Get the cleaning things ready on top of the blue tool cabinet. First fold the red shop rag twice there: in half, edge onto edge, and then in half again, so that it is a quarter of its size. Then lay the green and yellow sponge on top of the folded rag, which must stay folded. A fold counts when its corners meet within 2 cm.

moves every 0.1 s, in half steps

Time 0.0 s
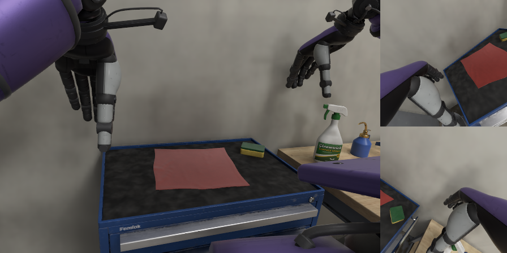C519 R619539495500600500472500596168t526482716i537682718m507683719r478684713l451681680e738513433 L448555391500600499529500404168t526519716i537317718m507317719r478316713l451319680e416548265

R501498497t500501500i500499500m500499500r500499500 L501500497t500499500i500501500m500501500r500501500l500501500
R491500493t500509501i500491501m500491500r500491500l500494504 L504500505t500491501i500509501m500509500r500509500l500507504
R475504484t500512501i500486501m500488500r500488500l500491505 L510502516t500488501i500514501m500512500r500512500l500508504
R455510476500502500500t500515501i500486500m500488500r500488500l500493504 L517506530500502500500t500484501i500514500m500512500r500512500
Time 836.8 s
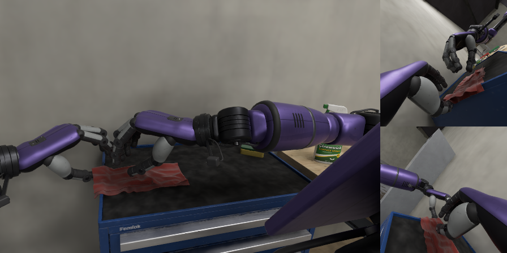C519 R457590412442580515422440519023t526555718i537605719m507605719r478604713l452609691e644558419 L430602431555564554454577455056t526459717i537377719m507377719r478376713l452373691e432603282

R558508530t500504500i500495500m500495500r500494500l500495500
R555506535499500492500t500504500i500495500m500495500r500494500l500495500
R555506540499502492500t500504500i500495500m500495500r500494500l500495500
R553506540497502492500t500504500i500494500m500495500r500494500l500495500 L501498496
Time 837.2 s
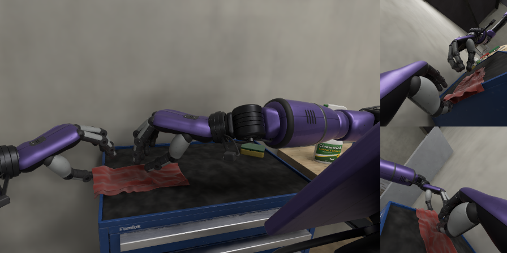C519 R468591419444581515421442521013t526560718i537599720m507600719r478597713l452603691e655556426 L430602431555564554454577455056t526459717i537377719m507377719r478376713l452373691e432603281

R553510540497502492500t500504500i500494500m500495500r500495500l500495500
R553510540497502492500t500505500i500494500m500495500l500495500
R553510540499504492500t500505500i500495500m500495500l500496500
R550514544499504492500t500505500
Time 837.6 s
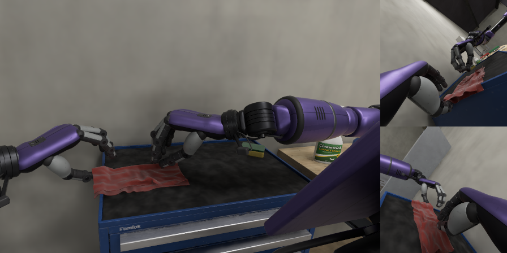C519 R480594429447583516420445524000t527566718i537592720m507593720r478592713l452596691e665555431 L430602431555564554454577455056t526459717i537377719m507377719r478376713l452373691e432603281

R547518540498504490500t500505500
R538520535497502491500t499505500
R531516527497502492500t500502500
R521514518t500506498i500497498m500498499
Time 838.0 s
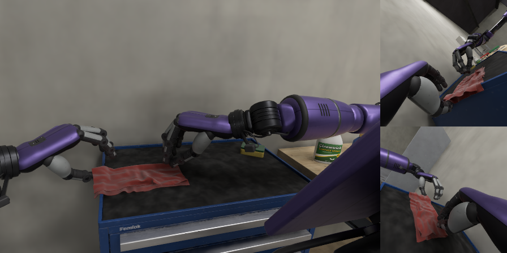C519 R488598437451586516418449526000t526570718i537591720m507591719r478592713l452596691e673552433 L430602431554564554454577455056t526459717i537377719m507377719r478376713l452373691e432603281

R515508512501502496500t501513495i499493497m500496498
R508504505t501516495i499491497m500496498
R504500499t501507498i499495499m500499500
Rt500499500i500498499m500502501
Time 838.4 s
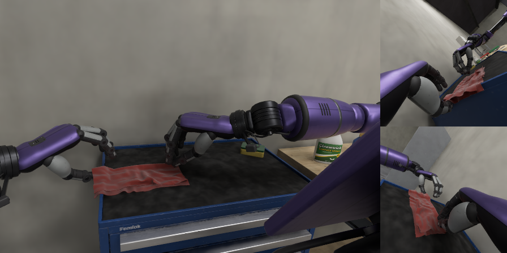C519 R490599438452586516418450527000t526573717i537592720m507589718r478592713l452596691e674551434 L430602431554564554454577455056t526459717i537377719m507377719r478376713l452373691e432603281

Rm500501501
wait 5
R501500497t501502500
hold
hold
hold
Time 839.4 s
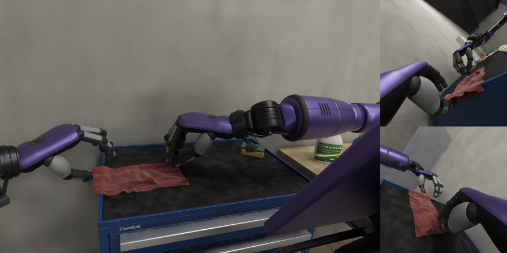C519 R490599438453587516418450527000t526571717i537592719m507590719r478592713l452596691e674551434 L430602431554564554454577455056t526459717i537377719m507377719r478376713l452373691e432603281

L501498496t500495500i500504500m500505500r500505500l500505500
L498498494
L497498492i500504500m500505500r500505500l500505500
L497500492t500496500i500504500m500505500r500505500l500505500
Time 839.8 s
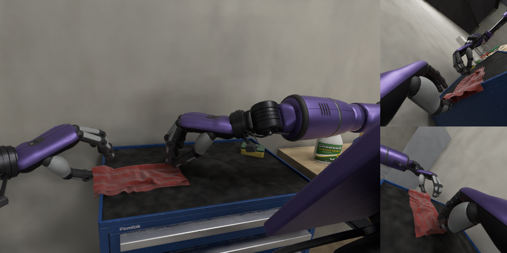C519 R490599438453587516418450527000t526571717i537592719m507590719r478592713l452596691e674551434 L429602430554564554454577455046t526455717i537381719m507382719r478381713l452378691e432603281

L499500492i500504500m500505500r500505500l500505500
L497498492t500497500i500504500m500505500r500505500l500505500
L497498492t500496500i500504500m500505500r500505500l500506500
Lt500496500i500504500m500505500r500505500l500506500
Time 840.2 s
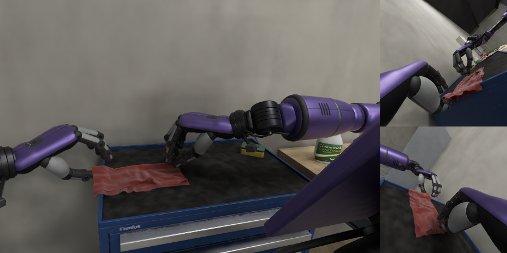C519 R490599438453587516418450527000t526571717i537592719m507590719r478592713l452596691e674551434 L429602429554564554454577455036t527450718i537386719m507389719r478388713l452385691e432603280

L500500494t500496500i500505500m500505500r500505500l500506500
L497500492t500496500i500505500m500505500r500505500l500506500
Lt500496500i500505500m500505500r500505500l500506500
L497498492t500496500i500505500m500505500r500505500l500506500
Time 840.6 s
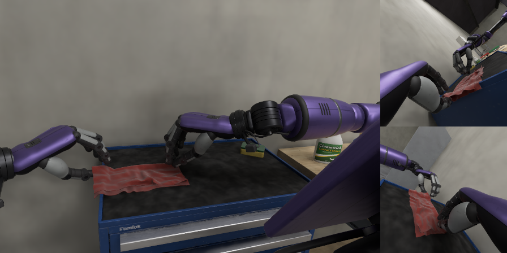C519 R490599438453587516418450527000t526571717i537592719m507590719r478592713l452596691e674551434 L428602429554564554454577455025t527445718i537393719m507395719r478394713l451393691e432603280

L499500492t499496500i500505500m500505500r500505500l500506500
L499500492t499496500i500505500m500505500r500505500l500506500
L499500492t500496500i500505500m500505500r500505500l500506500
L498498494t500495500i500505500m500505500r500505500l500506500
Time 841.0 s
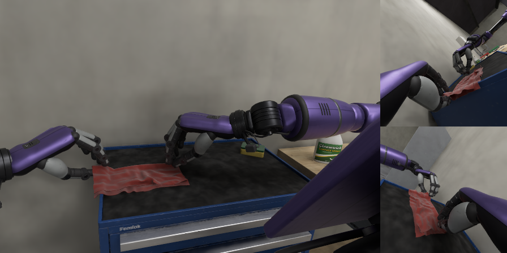C519 R490599438453587516418450527000t526571717i537592719m507590719r478592713l452596691e674551434 L427603428554564554454577455014t526440718i537399719m507402719r478401713l451401691e432603279

L498500494t500495500i500505500m500505500r500505500l500506500
L499500492t500495500i500505500m500505500r500505500l501506500
L499502492t500495500i500505500m500505500r500505500l501505500
L497502492t500495500i500506500m500506500r500505500
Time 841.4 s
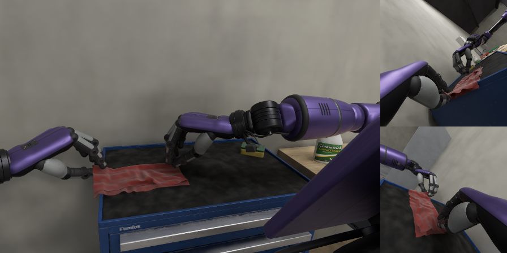C519 R490599438453587516418450527000t526571717i537592719m507590719r478592713l452596691e674551434 L427603427554564554454577455003t526435718i537404720m507407720r478406713l452407691e432603279

Lt500495500i500506500m500506500r500505500
Lt500495500i500506500r500504500
Lt500495500i500506500
Lt500493500
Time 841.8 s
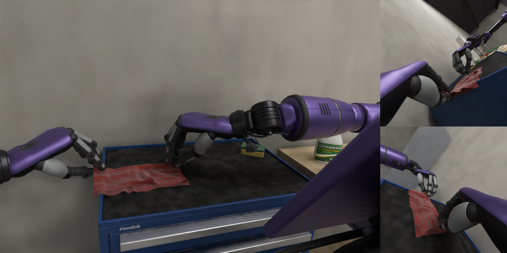C519 R490599438453587516418450527000t526571717i537592719m507590719r478592713l452596691e674551434 L427603427554564554454577455000t526432719i538409721m507413720r478412713l452408691e432603279

Lt500496499
Lt501490497i499507498m500501499
Lt501485495i498510497m500502499
Lt502481494i498511496m500503498
hold
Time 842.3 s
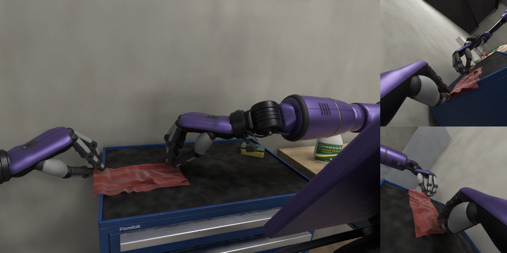C519 R490599438453587516418450527000t526571717i537592719m507590719r478592713l452596691e674551434 L427603427554564554454577455000t525433719i537410720m507415718r478412713l452408691e432603279

hold
hold
R502502495 L504490499497500503500
R502506493 L506484498496500506500e492480524
R503508490 L506478500494500506500
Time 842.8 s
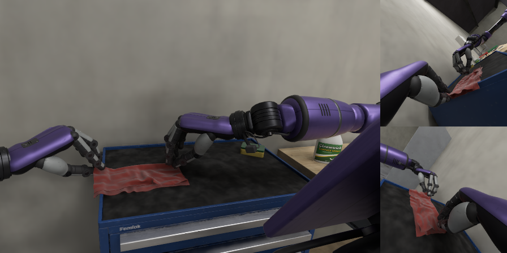C519 R490600438453587516418450527000t526571717i537592719m507590719r478592713l452596691e674552434 L427602427553566552453575454000t525433719i537410720m507415718r478412713l452408691e431601279

R503508490 L506478498494498506500
R501508491 L506476498495498508500
R501508491 L506478498496498508500
Ri500495500m500499500r500496500l500496500
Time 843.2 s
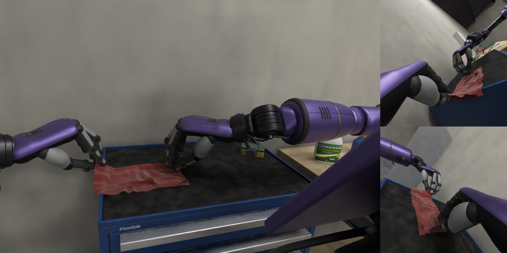C519 R490602437453587516418450527000t526571717i537592719m507590719r478592713l452596691e674554434 L428598427549572549449569450000t525433719i537410720m507415718r478412713l452408691e428597278

R501502496t501510497i499491498m500497499 L501494496500500500500
Rt502519493i499486495m500495497
Rt503524491i498485494m501494497
hold
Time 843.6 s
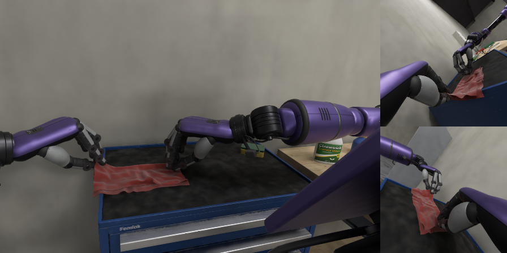C519 R490602437453587516418450527000t525573717i537590720m507587718r478588713l452592691e674554434 L428598427549572549449569449000t525433719i537410720m507415718r478412713l452408691e428596278

hold
Rm500496498
L501498497
Ri499484494
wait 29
R501502496
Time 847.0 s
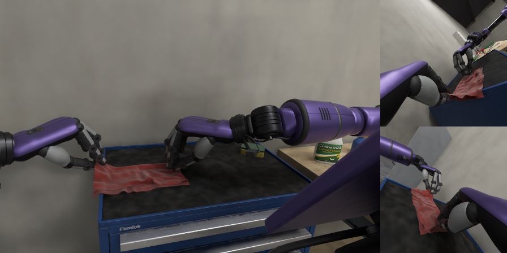C519 R490602437453587516418450527000t525573716i537590720m507587718r478588713l452592691e674554434 L428598427549572549449569450000t525433719i537410720m507415718r478412713l452408691e428596278

R501508497
R501512497 L503498497
R503510497 L506498498
R508510499 L511498500
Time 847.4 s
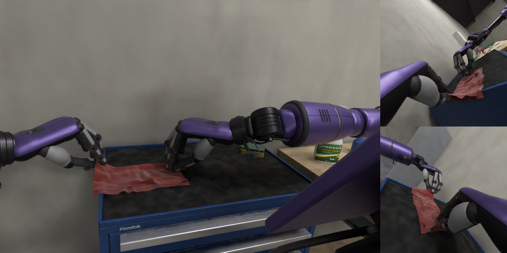C519 R490603437452586516418450527000t525574716i537590720m507587718r478588713l452592691e674555434 L428598427549572549449569450000t525433719i537410720m507415718r478412713l452408691e428596278

R516508503 L518498502
R528508507 L527498505
R538508510 L535498509
R547508513 L543498512
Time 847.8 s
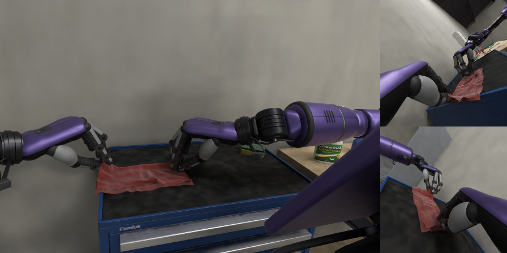C519 R495603438452586517418449527000t525574716i537590720m507587718r478588713l452592691e679556435 L434598429549572548449569449000t525433719i537410720m507415718r478412713l452408691e429598278

R552508515 L552500513e509514520
R560508519 L558500513e509514520
R564508519499500496500 L561498514e513518523
R566508517 L561496516e515522524
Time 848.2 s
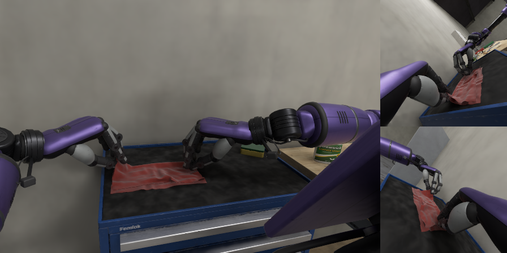C519 R507603442451586517419449527000t525574716i537590720m507587718r478588713l452592691e691557437 L445598433549573548448569449000t525433719i537410720m507415718r478412713l452408691e430600277

R564508517 L564498517e514522527
R564506517 L564500517
R564506519 L564500517
R564506517 L561498516
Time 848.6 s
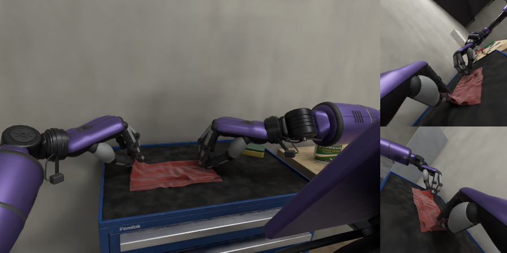C519 R520603445451586517419449527000t525574716i537590720m507587718r478588713l452592691e705556439 L459598437549573548448568449000t525433719i537410720m507415718r478412713l452408691e431602277

R561506516 L558498513
R554506514 L553496512
R547506513 L546498511e513514529
R540506511 L538498510
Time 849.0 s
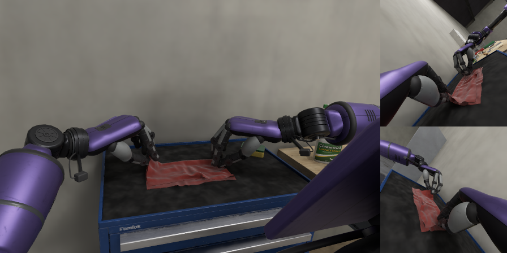C519 R531603449452586517419449527000t525574716i537590720m507587718r478588713l452592691e716555439 L471598440549573548448568449000t525433719i537410720m507415718r478412713l452408691e432604279

R535506509 L532498507
R527506505 L525498506
R521506505 L518500504
R513506502 L511498500
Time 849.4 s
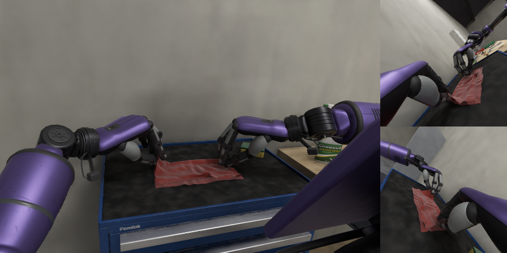C519 R537603450452586516418449527000t525574716i537590720m507587718r478588713l452592691e722554439 L476598442549572548448569449000t525433719i537410720m507415718r478412713l452408691e433606280

R506506500
hold
hold
hold
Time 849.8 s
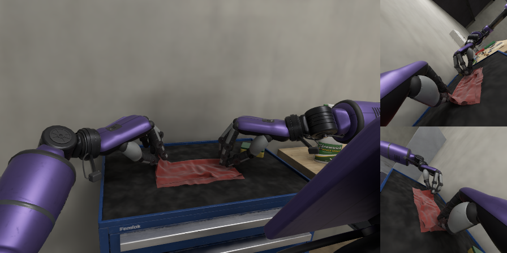C519 R538603451452586516418450527000t525574716i537590720m507587718r478588713l452592691e723553439 L477598442549572549449569449000t525433719i537410720m507415718r478412713l452408691e433606280

hold
L499498498
hold
L499500498
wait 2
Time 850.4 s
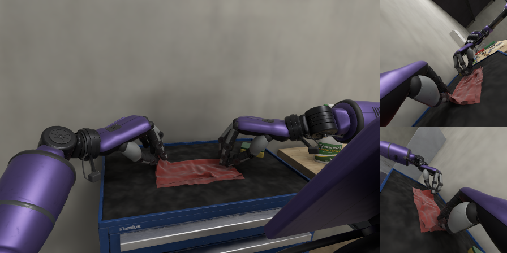C519 R538603451453587516418450527000t525574716i537590720m507587718r478588713l452592691e722553439 L477599442549572549449569450000t525433719i537410720m507415718r478412713l452408691e434606280

hold
hold
hold
hold
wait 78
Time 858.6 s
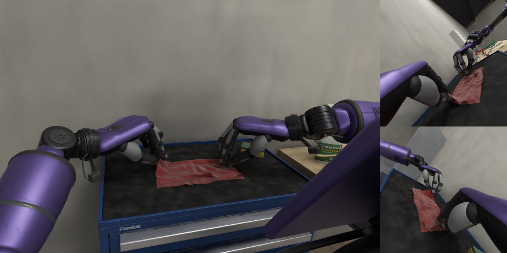C519 R538603451453587516418450527000t525574716i537590720m507587718r478588713l452592691e722552439 L477598442549572549449569450000t525433719i537410720m507415718r478412713l452408691e434606280

hold
hold
hold
hold
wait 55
